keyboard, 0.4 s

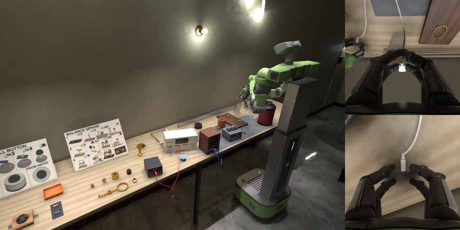R 920 1064 2345, 0 100 5, -100 0 0, 29, tips 18 -22 147, 18 23 146, -18 23 147, -18 -23 147. L 750 874 2118, -19 93 32, -86 0 -51, 0, tips 19 3 147, 18 -5 147, -18 -14 146, -18 13 146. Base. Camera 1085, 0 45 89, 100 1 0

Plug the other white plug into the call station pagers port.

R> f4 x2 thumb 0 -2 0 index 0 2 1 middle 0 1 1 ring 0 -1 1
